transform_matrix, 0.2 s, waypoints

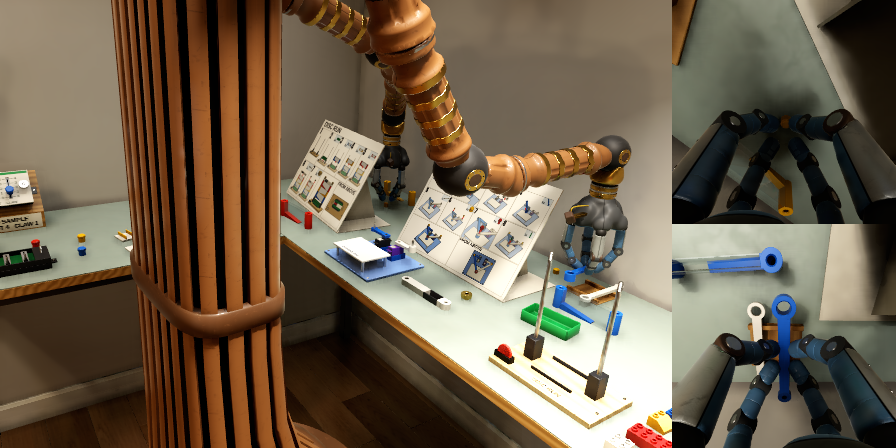R 751 -318 79, 1 0 -100, 76 65 1, 20, tips 0 -20 178, 20 1 179, 2 20 178, -19 -1 178. L 762 437 44, 0 0 -100, -100 -5 0, 24, tips 0 22 179, 22 0 179, 0 -22 179, -22 0 179. Base. Camera -524 -964 652, 57 74 -36, 80 -59 4
right matrix: -0.647 0.763 0.010 0.751 0.763 0.647 -0.002 -0.318 -0.008 0.006 -1.000 0.079; gripper: 0.020; thumb: 0.000 -0.020 0.178; index: 0.020 0.001 0.179; middle: 0.002 0.020 0.178; ring: -0.019 -0.001 0.178
left matrix: 0.048 -0.999 0.000 0.762 -0.999 -0.048 -0.001 0.437 0.001 0.000 -1.000 0.044; gripper: 0.024; thumb: 0.000 0.022 0.179; index: 0.022 0.000 0.179; middle: 0.000 -0.022 0.179; ring: -0.022 0.000 0.179
base: 0.000 0.000 0.000

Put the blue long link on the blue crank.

right matrix: -0.679 0.734 0.001 0.711 0.734 0.679 -0.002 -0.340 -0.002 -0.001 -1.000 0.115; gripper: 0.005; thumb: 0.000 -0.016 0.175; index: 0.012 -0.003 0.175; middle: -0.001 0.013 0.175; ring: -0.012 0.002 0.175
left matrix: 0.048 -0.999 0.001 0.762 -0.999 -0.048 -0.001 0.437 0.001 -0.001 -1.000 0.044; gripper: 0.025
base: 0.000 0.000 0.001
